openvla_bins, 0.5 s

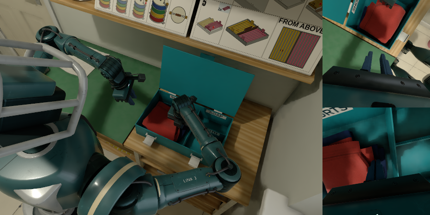R 93 84 1005, 6 47 88, 89 37 -26, 2. L -121 -34 899, 24 47 85, -20 88 -44, 22. Base. Camera 1679, 1 -58 -82

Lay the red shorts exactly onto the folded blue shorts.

129 120 120 127 127 127 0 128 128 128 128 128 128 52 128 128 128
